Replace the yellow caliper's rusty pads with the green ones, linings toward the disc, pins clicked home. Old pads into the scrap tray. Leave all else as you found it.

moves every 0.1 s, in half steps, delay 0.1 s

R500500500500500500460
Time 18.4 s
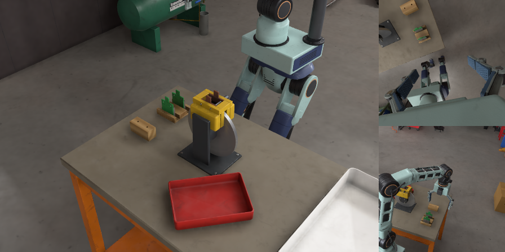C539 R486661633500600500433500575138e572587650

R505502489500500500460
R512506470500500500460
R523512444500498500460
R533518423500498500460
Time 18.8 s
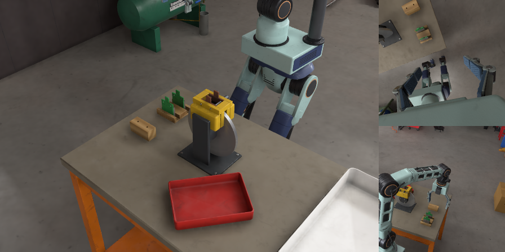C539 R488662628500600500433500575115e572587650

R537522410500498500460
R538522406500496500460
R541522403500496500465
R541522403
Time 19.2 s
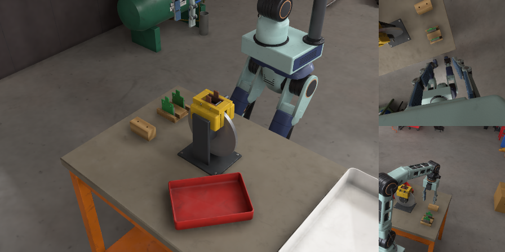C539 R497667606500600501431499573050e574587647

R541522403499498499500
R540522402497496500500
R541522400
R542522402499498499500
